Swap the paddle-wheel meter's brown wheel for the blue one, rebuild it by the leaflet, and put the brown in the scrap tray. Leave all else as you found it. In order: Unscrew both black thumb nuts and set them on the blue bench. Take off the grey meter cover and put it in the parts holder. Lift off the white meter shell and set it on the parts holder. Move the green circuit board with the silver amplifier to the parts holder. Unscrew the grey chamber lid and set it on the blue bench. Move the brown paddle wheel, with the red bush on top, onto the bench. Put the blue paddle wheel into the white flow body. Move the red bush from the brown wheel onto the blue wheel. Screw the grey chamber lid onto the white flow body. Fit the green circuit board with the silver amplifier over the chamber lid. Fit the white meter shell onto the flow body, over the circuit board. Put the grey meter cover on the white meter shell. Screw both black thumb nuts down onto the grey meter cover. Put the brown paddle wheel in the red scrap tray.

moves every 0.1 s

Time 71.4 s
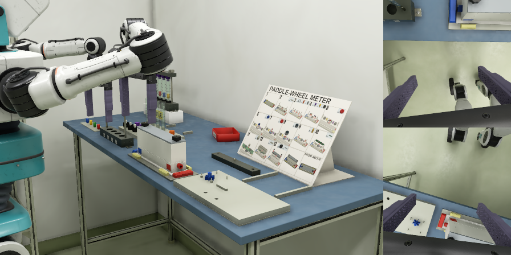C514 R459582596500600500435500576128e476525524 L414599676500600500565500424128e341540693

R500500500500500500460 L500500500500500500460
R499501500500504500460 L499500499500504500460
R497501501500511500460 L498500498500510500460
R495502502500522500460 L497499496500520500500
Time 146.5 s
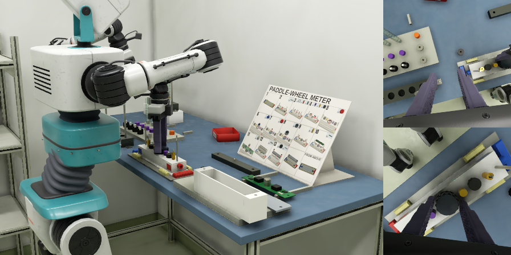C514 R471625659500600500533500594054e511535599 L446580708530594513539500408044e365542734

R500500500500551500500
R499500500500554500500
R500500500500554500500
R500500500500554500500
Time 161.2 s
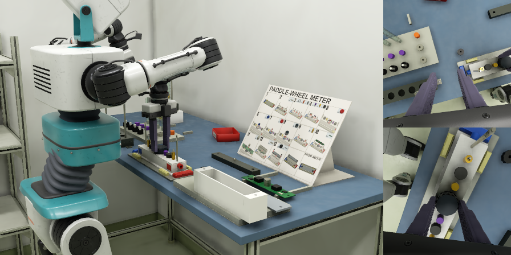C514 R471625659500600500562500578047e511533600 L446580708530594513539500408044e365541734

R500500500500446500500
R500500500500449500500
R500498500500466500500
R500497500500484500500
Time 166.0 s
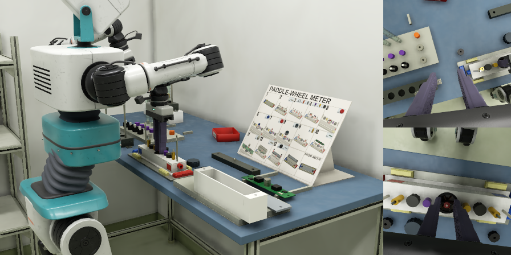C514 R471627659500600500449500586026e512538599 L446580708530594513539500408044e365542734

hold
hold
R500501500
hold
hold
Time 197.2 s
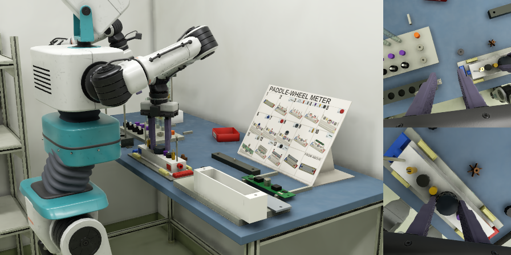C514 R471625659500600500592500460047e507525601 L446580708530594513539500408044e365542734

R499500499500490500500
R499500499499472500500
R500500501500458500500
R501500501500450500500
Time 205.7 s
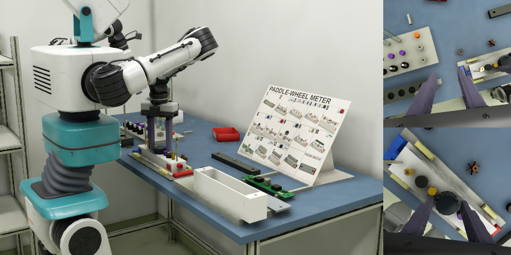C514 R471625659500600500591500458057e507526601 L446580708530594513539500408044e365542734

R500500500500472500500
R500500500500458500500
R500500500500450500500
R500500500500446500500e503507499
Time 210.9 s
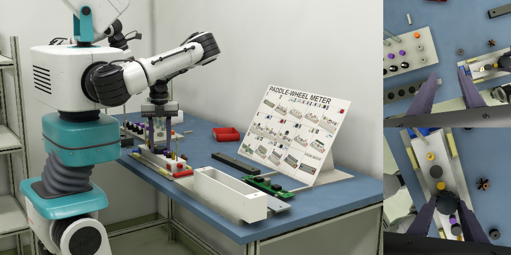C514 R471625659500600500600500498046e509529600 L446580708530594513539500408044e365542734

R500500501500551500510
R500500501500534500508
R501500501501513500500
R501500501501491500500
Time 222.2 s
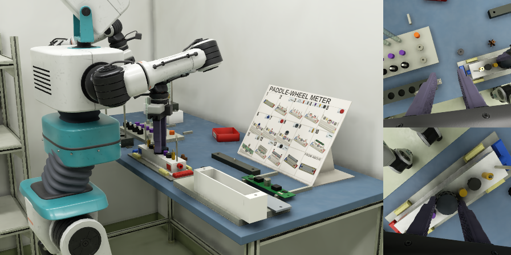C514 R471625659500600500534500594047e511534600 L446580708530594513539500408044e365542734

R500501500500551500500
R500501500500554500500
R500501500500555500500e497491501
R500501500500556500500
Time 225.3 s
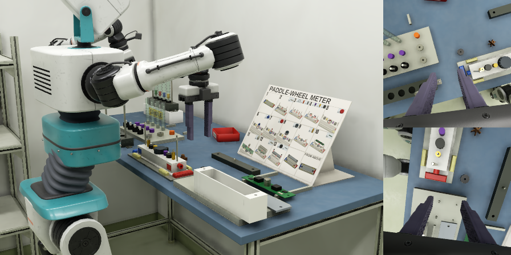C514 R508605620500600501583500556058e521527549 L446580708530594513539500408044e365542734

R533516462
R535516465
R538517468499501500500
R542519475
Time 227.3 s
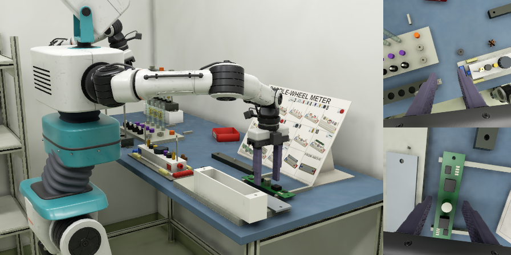C514 R559634596500600500586500551064e521544535 L446580708530594513539500408044e365542734

R502514497500500500473
R500508500
R500503500
hold
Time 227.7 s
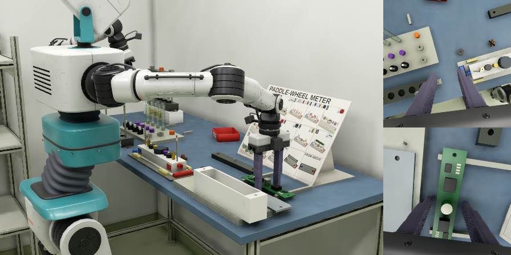C514 R559638596500600500586500551060e521546535 L446580708530594513539500408044e365542734

R500500500
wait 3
R500500500500500500492
hold
hold
R500492500
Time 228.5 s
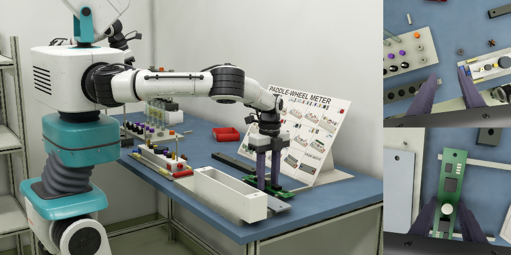C514 R559638596500600500586500551043e521546535 L446580708530594513539500408044e365542734

R499483499
R492475495
R483470490
R471471485
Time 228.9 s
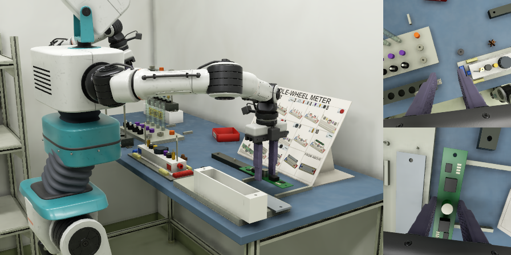C514 R555627593500600501586499551043e519542529 L447580708530594513539500408044e365542734

R462475483e485491469
R458479495
R458484513
R462490529499500501500
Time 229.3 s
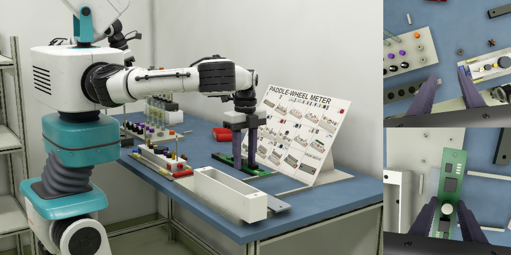C514 R538618592501600501586499551043e515539521 L446580708530594513539500408044e365542734

R466494540
R469496544e513487538
R470496545
R470496545
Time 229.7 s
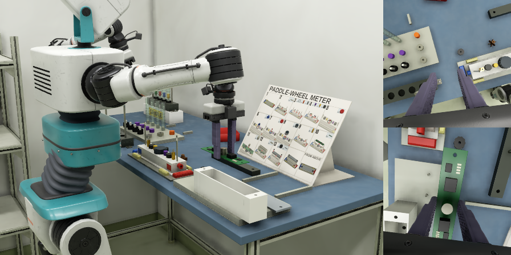C514 R524616611501600500586500551043e521534537 L446580708530594513539500408044e365542734

R470496545
R471496545
R471496545e500491548
R471496544
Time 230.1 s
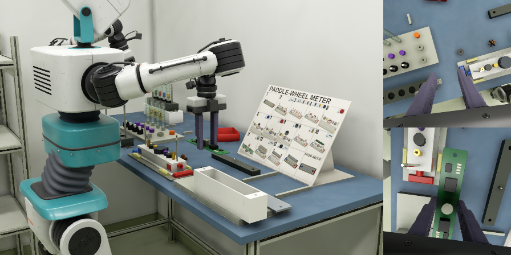C514 R511614631500600499586500551043e523531559 L447580708530594513539500408044e365542734

R471496544
R470497544
R471496545
R471496545
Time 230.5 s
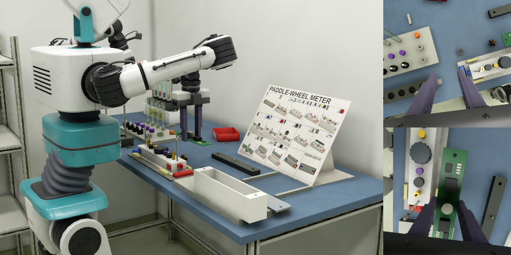C514 R498612651500600499586500551043e519530581 L446580708530594513539500408044e365542734

R470497542
R467498529
R464499514
R463501497501499500500e492492509
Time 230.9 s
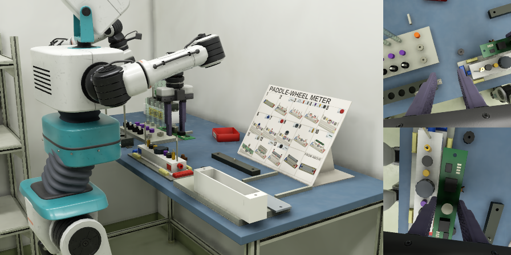C514 R483612664500600500586500551043e512530596 L446580708530594513539500408044e365542734

R465504485
R475509485
R486513491
R494515496
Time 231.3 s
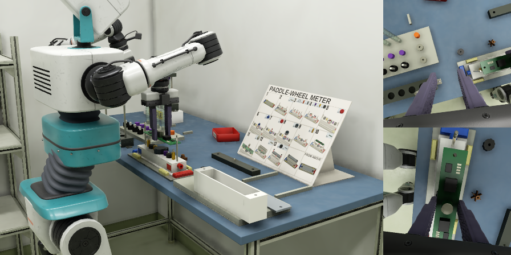C514 R472615659500600500585499552043e511529598 L446580708530594513539500408044e365542734

R499513499
R500507499
R500502500
hold
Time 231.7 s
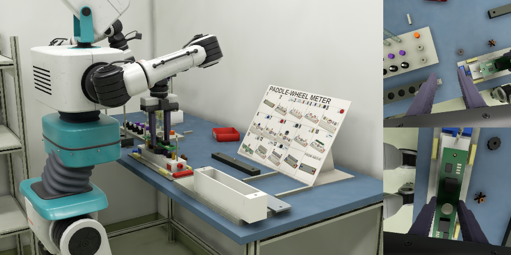C514 R471619659500600500585500552043e511531598 L446580708530594513539500408044e365542734

hold
hold
R500502499
R501504499
R501504500
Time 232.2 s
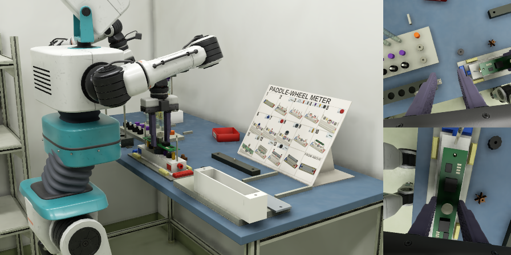C514 R472620659500600500585500552043e511531598 L446580708530594513539500408044e365542734

R500504500
R500505500
R500505500
R500503500
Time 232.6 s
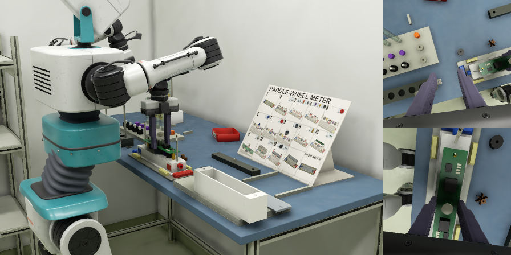C514 R472622659500600500585500552043e511532599 L446580708530594513539500408044e365542734

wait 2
R500500499500500500517
hold
R500500500
R500499500
R500493500
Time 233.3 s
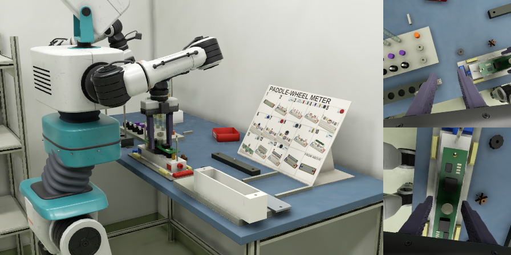C514 R471622659500600500585500552060e511532599 L446580708530594513539500408044e365542734

R500484500
R501471499
R502461497
R506462488
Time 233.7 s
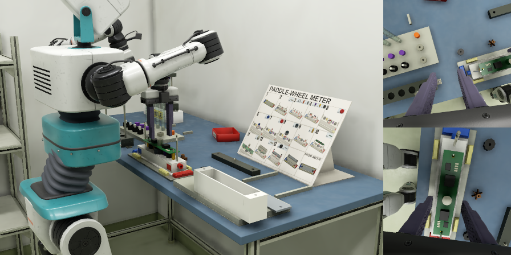C514 R472610658500600501585500552060e511527595 L446580708530594513539500408044e365542734

R512468478
R519480467
R524491458e515493455
R525497455
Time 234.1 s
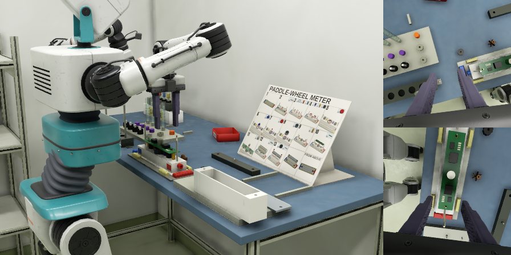C514 R480600644500600501585499552060e516521579 L446580708530594513539500408044e365542734

R525500455
R525502455
R525503454499500500518
R525505454
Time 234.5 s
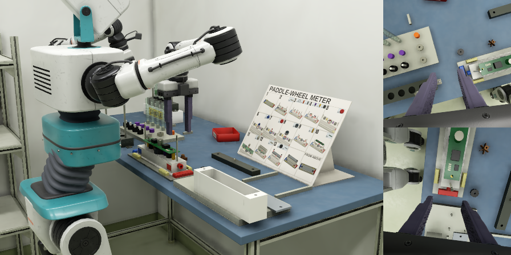C514 R490601624500600501585499552060e521525555 L446580708530594513539500408044e365542734

R524506454e496510446
R523507454
R523507454
R524508454
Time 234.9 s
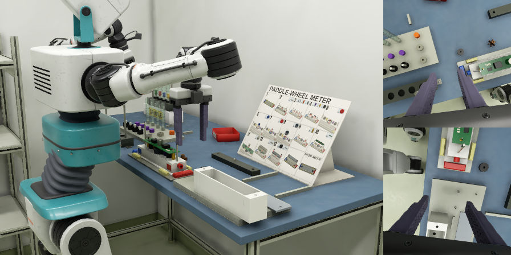C514 R501603603500600501585499552078e517531529 L446580708530594513539500408044e365542734

R524508454
R524507454
R523507455
R522507457
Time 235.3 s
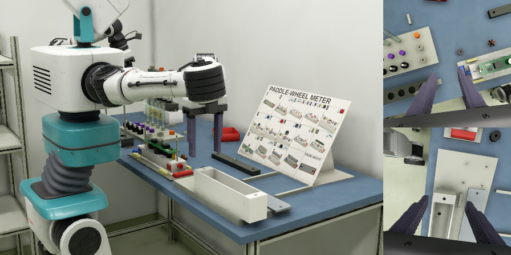C514 R511607583500600501585500552078e505542507 L446580708530594513539500408044e365542734

R521506461
R516505471
R510503482
R506501492499501499500
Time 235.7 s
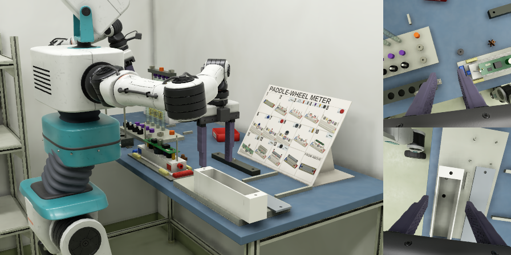C514 R517609570500600501585500552078e496548497 L446580708530594513539500408044e365542734

R502500498
R500500500499500500500
hold
R501501499
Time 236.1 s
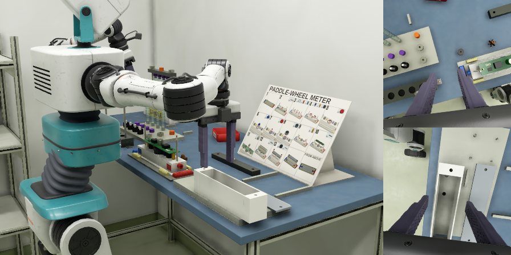C514 R518609569500600500586500552078e496548497 L446580708530594513539500408044e365542734

R503504495
R505509491
R510515484
R514521478
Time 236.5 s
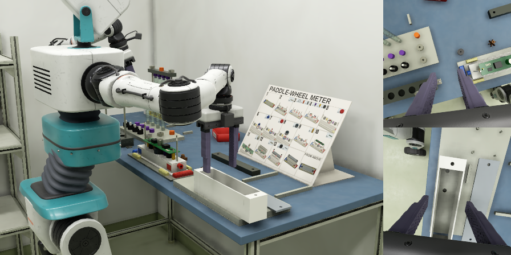C514 R520613565500600500586500552078e493550495 L446580708530594513539500408044e365542734

R513521478
R510519483
R506515491
R502512497
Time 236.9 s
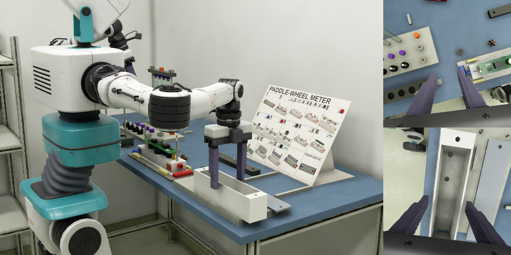C514 R525621557500600500586500552078e488552492 L446580708530594513539500408044e365542734

R501507500
R500502500
hold
R499500500500499500471
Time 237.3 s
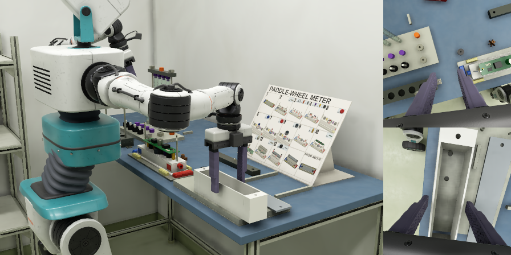C514 R525623557500600500586500552078e488552492 L446580708530594513539500408044e365542734

hold
R500501500500500500500
hold
hold
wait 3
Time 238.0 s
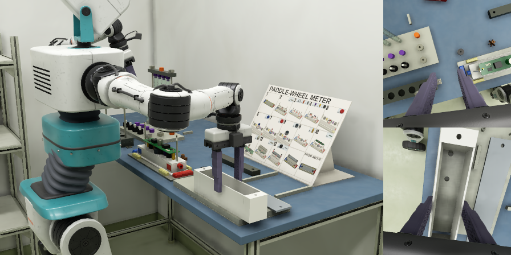C514 R525623557500600500585500552058e488552492 L446580708530594513539500408044e365542734

R500493500
R500484501
R499470504
R497459507
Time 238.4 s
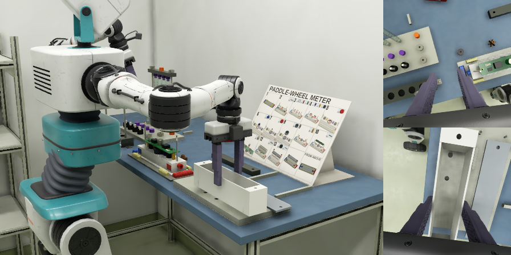C514 R524616558500600500585500552058e488552492 L447580708530594513539500408044e365542734

R493454514
R490454520
R486459527
R483466534e525478523
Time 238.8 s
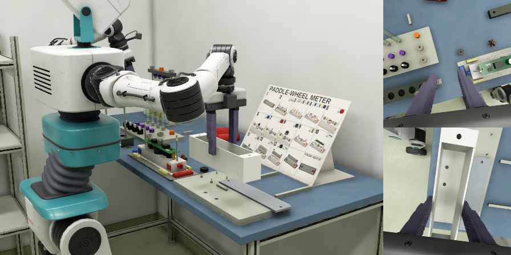C514 R520597566500600500585500552058e496547497 L447580708530594513539500408044e365542734

R479475539e526473528
R477484543e525472531
R476492545e524473535
R475496546e522473539
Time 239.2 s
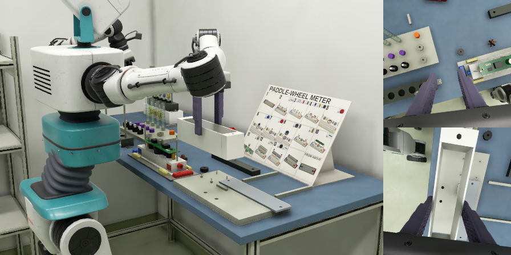C514 R511589585500600499585500552058e508535512 L446580708530594513539500408044e365542734

R475499546
R475499547
R475499548
R474500547e510480552
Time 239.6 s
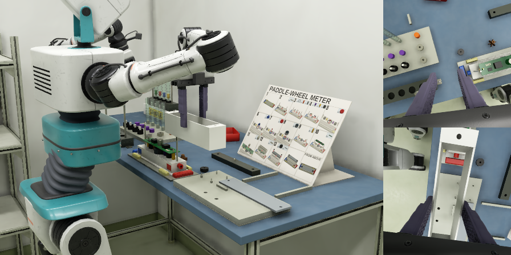C514 R500588605500600499585500552058e516524533 L447580708530594513539500408044e365542734

R475500547e506481553
R475499547e502484554
R475499547e498488555
R475500547e495491553
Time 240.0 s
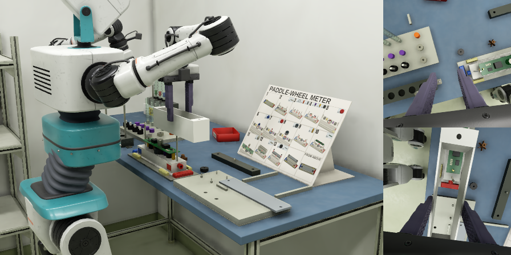C514 R489588626500600499585500552058e518517557 L446580708530594513539500408044e365542734

R475499547e491493552
R475499548e488495550
R476499547e485497549
R477500545e483498545
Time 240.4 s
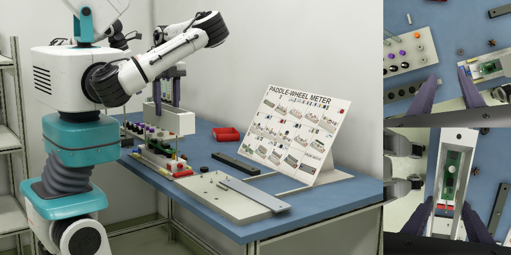C514 R478588646500600499585500552058e512514581 L446580708530594513539500408044e365542734

R481502537
R486505527
R492508516
R498510506
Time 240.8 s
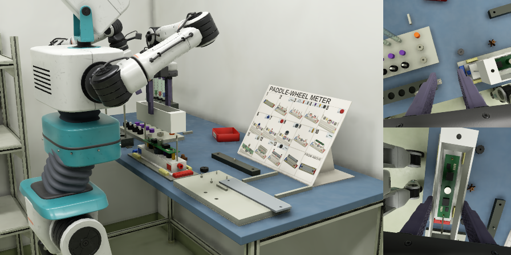C514 R471591658500600499585500552058e507515593 L446580708530594513539500408044e365542734

R500507502
hold
R500499500
hold
hold
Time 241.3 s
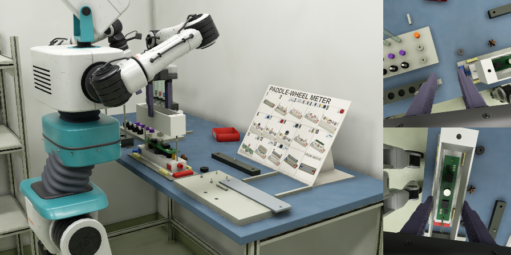C514 R471593659500600500585500552058e507516594 L446580708530594513539500408044e365542734

R500501500
R500503500
R500505499
R500505499
